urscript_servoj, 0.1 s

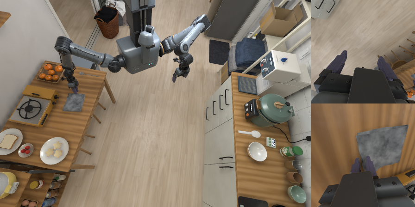R joints 29 134 -138 112 31 15 5, -87 -647 40, 33 -18 -93, 82 -43 37, 20. L joints 156 33 -118 116 -78 53 165, 370 170 386, 0 0 -100, 0 -100 0, 94. Torso joints 512. Base. Camera 833 -357 1342, -33 25 -91, 46 89 7
servoj([0.5115, 2.3358, -2.4005, 1.9508, 0.5347, 0.2577, 0.0842]) # right
rq_move(200) # right
servoj([2.7197, 0.5691, -2.0605, 2.0299, -1.3631, 0.9204, 2.8855]) # left
rq_move(0) # left
set_torso([0.512])
set_base([0.000, 0.000, 0.0000])

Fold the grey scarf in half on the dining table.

servoj([0.3902, 2.3979, -2.3384, 1.9989, 0.5318, 0.3069, 0.1077]) # right
rq_move(92) # right
servoj([2.7198, 0.5681, -2.0606, 2.0283, -1.3632, 0.9206, 2.8849]) # left
set_base([0.000, 0.000, 0.0003])
